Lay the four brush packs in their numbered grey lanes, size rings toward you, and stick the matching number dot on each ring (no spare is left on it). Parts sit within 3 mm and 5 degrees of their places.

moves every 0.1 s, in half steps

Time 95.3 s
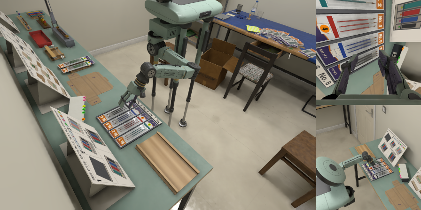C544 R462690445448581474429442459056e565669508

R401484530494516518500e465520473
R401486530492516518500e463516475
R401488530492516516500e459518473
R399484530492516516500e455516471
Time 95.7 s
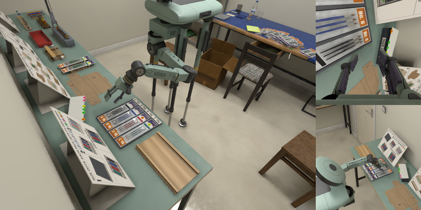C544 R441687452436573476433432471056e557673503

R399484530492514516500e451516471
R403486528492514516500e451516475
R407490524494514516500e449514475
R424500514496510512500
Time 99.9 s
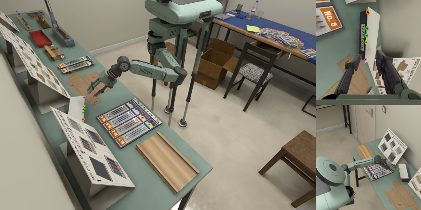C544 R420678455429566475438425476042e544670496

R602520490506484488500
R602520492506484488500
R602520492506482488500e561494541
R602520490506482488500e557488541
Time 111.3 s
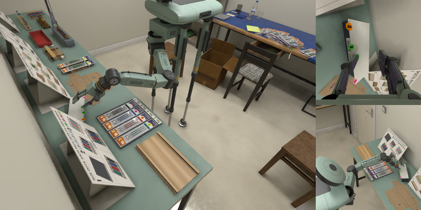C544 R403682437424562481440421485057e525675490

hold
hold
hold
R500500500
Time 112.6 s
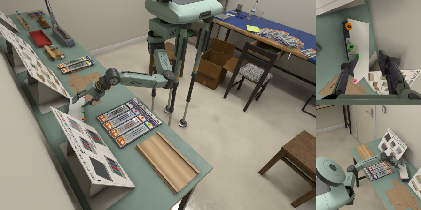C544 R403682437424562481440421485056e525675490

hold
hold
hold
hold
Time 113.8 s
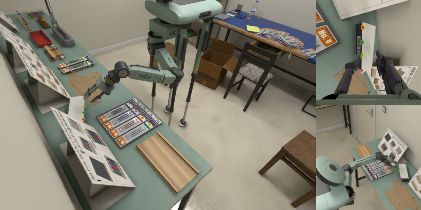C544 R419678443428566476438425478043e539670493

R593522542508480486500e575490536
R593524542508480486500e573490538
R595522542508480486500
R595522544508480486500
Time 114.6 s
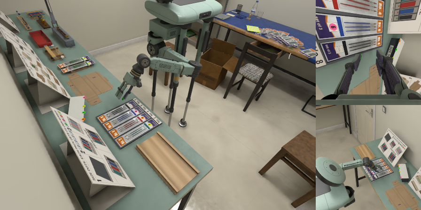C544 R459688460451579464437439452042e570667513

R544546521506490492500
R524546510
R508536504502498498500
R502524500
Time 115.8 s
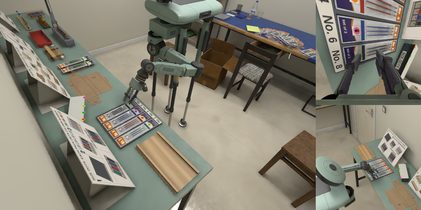C544 R467700464456582464437443448039e575673518

R510518506500500500471
R508514504
R504512504
R502510502
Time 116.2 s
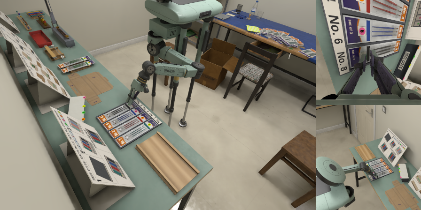C544 R468703465456582464437443448009e576675521

R500508500502502498500
R500506500510502488500
R500504500518500476500
R500502500523500472500
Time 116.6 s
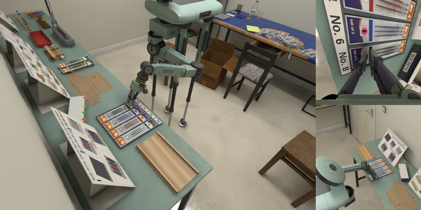C544 R468705465463588470432452444009e573671516

R500502500525500471500
R500502500525500471500e445442451
R498504500525500471500
R498506498525500471500
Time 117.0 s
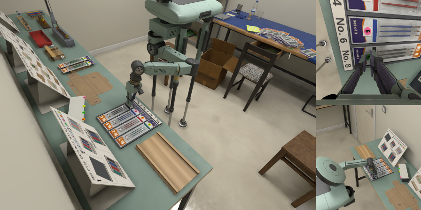C544 R468705465483598487424479438009e562659506

R498506498523500470500
R500504500523500472500
R500504500518500476500
R498506500510500486500
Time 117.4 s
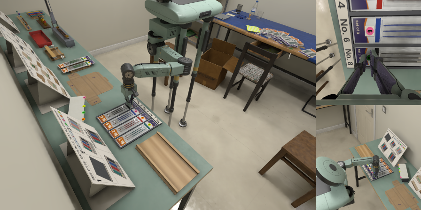C544 R468706465504600504423505437010e548654498

R498508500504500494500
R500508500
hold
hold
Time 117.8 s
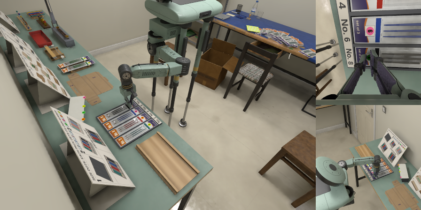C544 R468706464506600505423508437010e547654497

R500506500500500500505
R502506500e506494504
R504506502
hold
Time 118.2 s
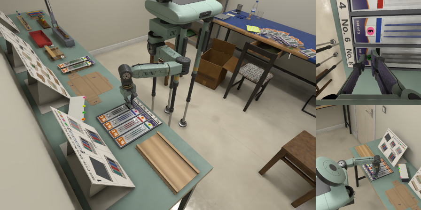C544 R468707465506600506423508437015e547653498

hold
R500502500
R500498500
R500494500
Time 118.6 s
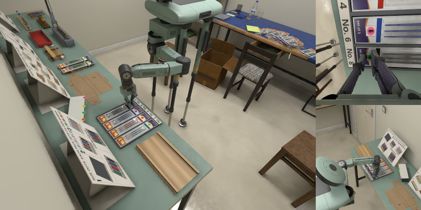C544 R468706465507600506423509437015e547653498

R500492500
hold
hold
hold
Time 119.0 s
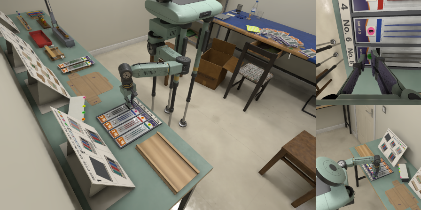C544 R468705465506600505423508437015e547652498

hold
hold
R500500500496500506500
R500500500490500512500
R498498498486500518500
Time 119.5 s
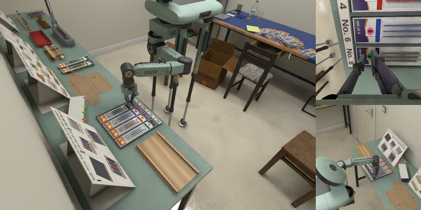C544 R468705465501600500423501437015e550653499

R496496498482500522500
R496496496480500524500
R496496496479500526500e553524533
R496498496479500526500
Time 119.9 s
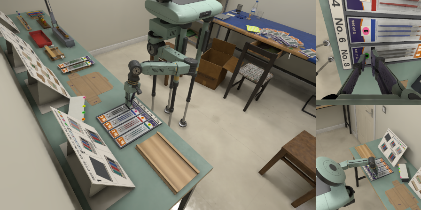C544 R467704464482597485425477438015e560658505

R496498498480500524500
R498498498484500520500
R498498498490500514500
R498502498494500510500
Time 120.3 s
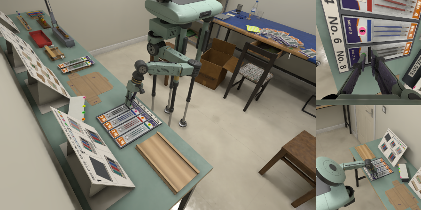C544 R467704464470592475429461442015e568665510

R498510500
R498512498498500502500
R498512498
hold
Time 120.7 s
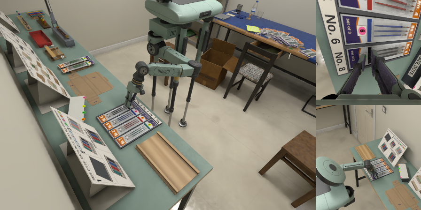C544 R466706463468591474429459442015e569667511

R500506500
hold
hold
R498482500
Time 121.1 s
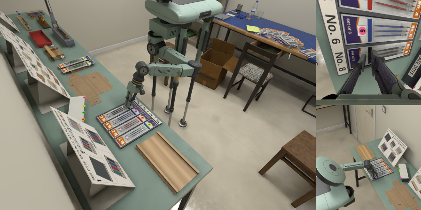C544 R467706463468591474429459442015e569667512

R496458498500500498540e494470494
R480430494498502496540e476446480
R460418487494504492540e453434465
R434432481490508484540e425426450
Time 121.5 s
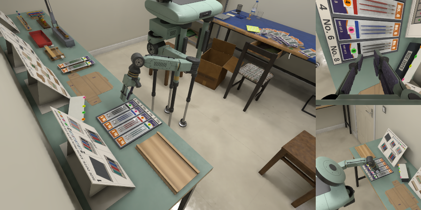C544 R460691461472592472426461445033e563657507

R413456474486510480540
R401470470484510478540
R397476468484512478540e377446453
R397484470484512478540e377452465
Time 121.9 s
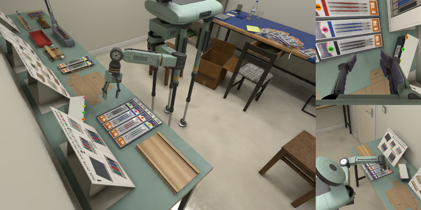C544 R439684455485592464416469456069e539644496

R397492470484512478540e371462471
R399496470485512476537e368474481
R397498468487512476500e362480489
R395496468487512476500e360488501
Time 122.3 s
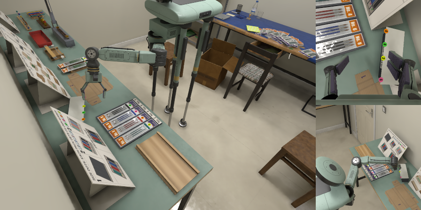C544 R416683449498590457408482466104e509637492

R397494468487510476500e358494511
R401494468487510476500e357500523
R411498468489510476500e369508531
R439518473492510482500
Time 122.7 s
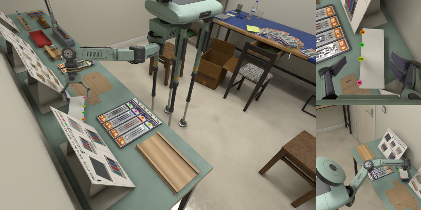C544 R395682443511586450404497474110e478637497

R470538477494506490500
R494538480494502496500
R500526488496502498500
R502512496
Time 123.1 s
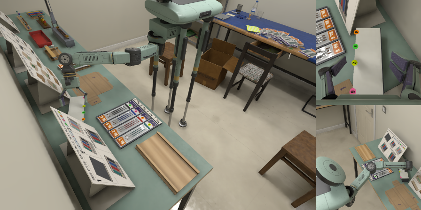C544 R393688440513584447403500476110e471642498

hold
hold
hold
hold
R502514492
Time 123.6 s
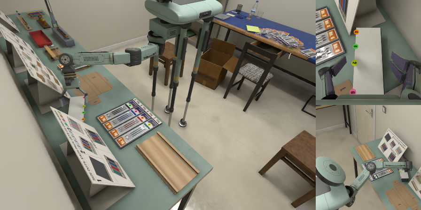C544 R393689439513584447403500476110e472642498

R506526484
R508534480
R506532480
R506532480
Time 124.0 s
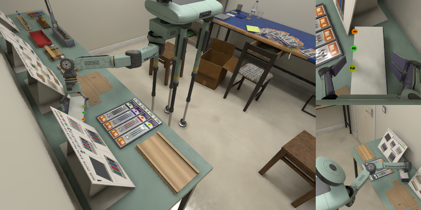C544 R395695436513584447403500476110e472646497

R504528480
R502522484
R498518490
R498508494
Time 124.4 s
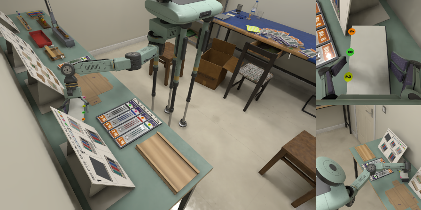C544 R395700432513584447403500476110e472649496

hold
hold
R500500500500500500460
hold
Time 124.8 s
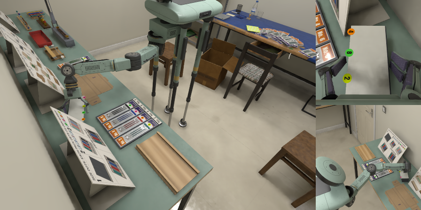C544 R395701432513584447403500476110e472649496

hold
hold
hold
hold
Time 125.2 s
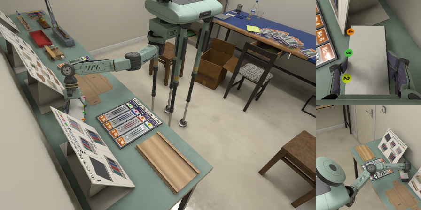C544 R395701432513584447403500476087e471649496

hold
hold
hold
hold
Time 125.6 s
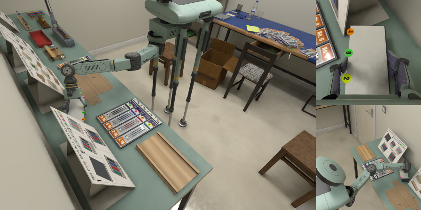C544 R395701432513584447403500476087e471649496

R502486500500502500500e502484502
R500474500500506500500
R496472502500516500500
R490474502500526500500
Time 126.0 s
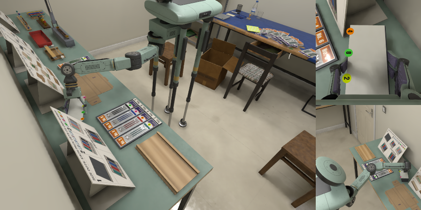C544 R394699432510584447402500481087e473647496

R488484502498534498500
R486488504498540498500
R488486506498540500500
R486486506498540500500
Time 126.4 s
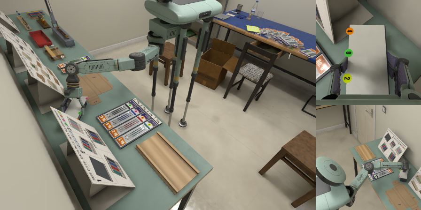C544 R391699432496584446400499507087e480647494

R486486506500540498500
R486486508500540498500e528494493
R488478510498540500500e528494493
R490476508498540500500e528498493
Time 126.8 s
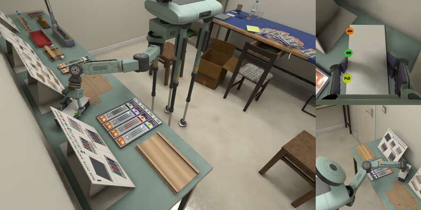C544 R388698433481584449406500535087e485648492

R488480508500538502500e526500495
R488484508500536502500e520506492
R488484508498536500500e516508494
R490484508498536500500e516506496
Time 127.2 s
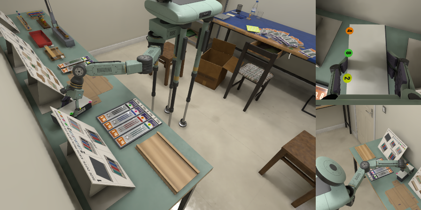C544 R385698434468584456419500559087e490650490

R492486506500532500500e512508496
R494488504498524500500e508508496
R498494502498514502500e508504498
R502504502498508502500
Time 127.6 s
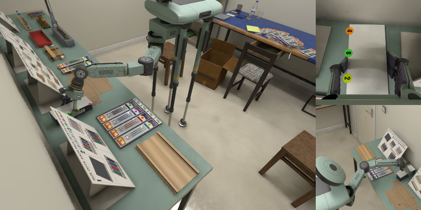C544 R383698435461585463430499571087e491652490

R502506502
R502502502
R502498502
R500506500496502498523
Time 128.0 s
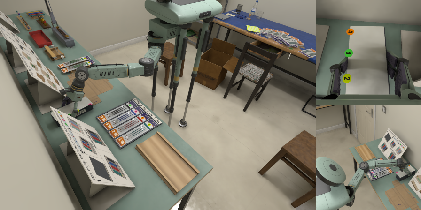C544 R383700435460584464431498572087e492653490

hold
hold
hold
hold
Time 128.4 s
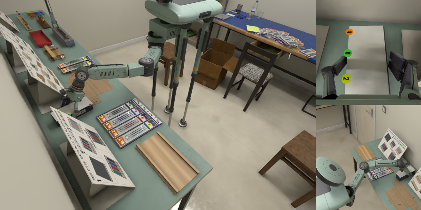C544 R383701435461584463432500573109e492654490

hold
hold
hold
R508484508
R518464516
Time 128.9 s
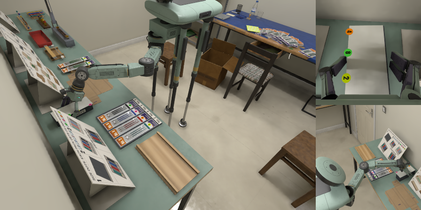C544 R383700436461584463432500573110e493653490

R531442525e538462501
R543432531e552456503
R565442527e570464503
R586464520e588476506
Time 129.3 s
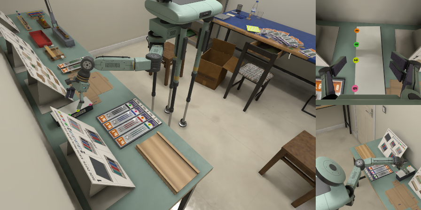C544 R393687442460584462432501573110e504645490

R596478512e596486508
R598484510e596492512
R604488510e598494518
R604488510e598496524
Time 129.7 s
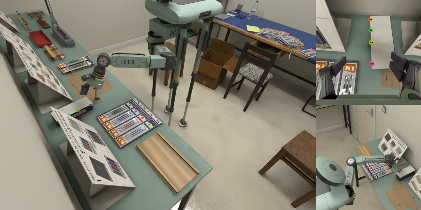C544 R415683444460584462432501573110e525642492

R602488508e593500528
R602488508e589502532
R604488510e589504538
R600488510e583506540
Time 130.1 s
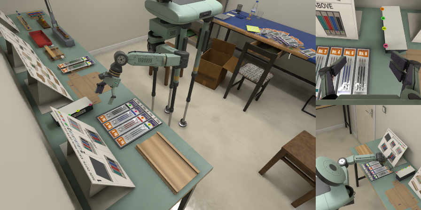C544 R437680446460584462431501573110e545642499

R602486508e581506546
R600488508e577510548
R602488510e573512552
R596488510e567516551
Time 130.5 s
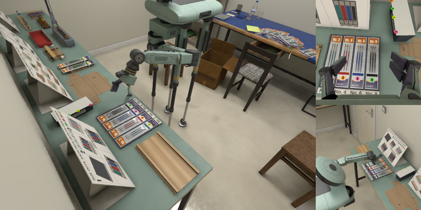C544 R459677448460584462431501573110e562644509

R578490506e553514543
R558494503e535510531
R536496503e522506520
R522498502e514504512
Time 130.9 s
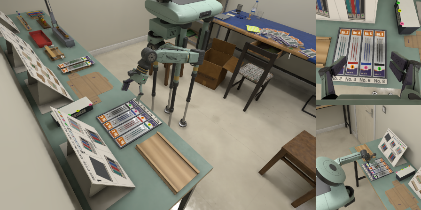C544 R472675449460584463432500573110e571647517

R510498500e506500506
R504500500
hold
hold
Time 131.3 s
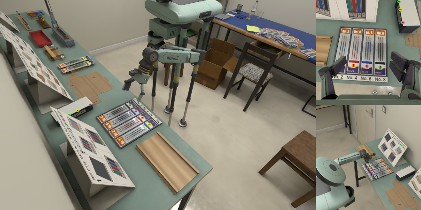C544 R473675449461584463432500573110e572647518

hold
hold
hold
hold
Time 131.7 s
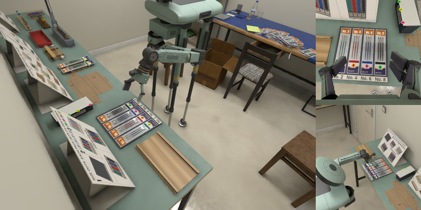C544 R473675449461584463431500573110e572647518

hold
hold
hold
hold
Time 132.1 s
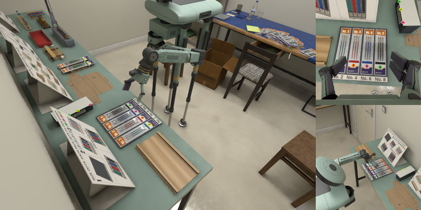C544 R473675449461584463431500573110e572647518

done
